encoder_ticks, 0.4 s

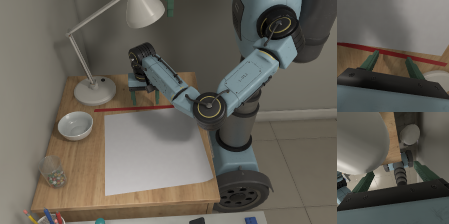R joints 102 7 -65 93 -76 115 -89, 356 13 338, 0 0 -100, 0 -100 0, 110. L joints 58 36 -60 100 66 -102 145, 454 185 44, 0 0 -100, 100 1 0, 74. Torso joints 236. Camera 422 1000 813, -5 -70 -71, -100 6 0
3208,2132,1306,3104,1189,3358,1038,110,2705,2458,1362,3181,2800,883,3696,74,236

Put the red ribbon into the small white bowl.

3208,2133,1306,3104,1188,3358,1038,110,2670,2444,1344,3164,2762,921,3697,70,236
